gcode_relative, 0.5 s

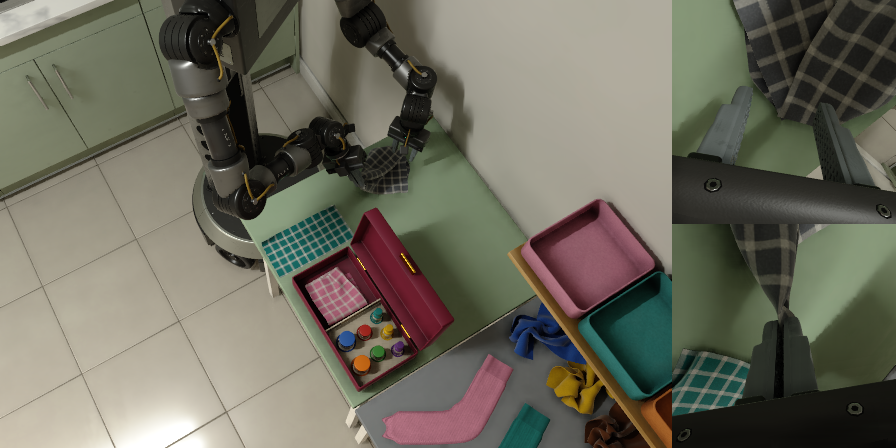R 427 -114 98, 53 -1 -85, 80 35 49, 3. L 496 51 65, 0 -7 -100, -100 4 0, 47. Base. Camera 714 -936 1753, -16 37 -91, 89 46 3

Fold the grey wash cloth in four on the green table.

T1 G91 G1 X0.0 Y0.0 Z0.0 A0.0 B0.0 C0.0 S1.8
T2 G91 G1 X23.3 Y-33.0 Z-0.7 A-3.1 B0.4 C17.1 S51.7
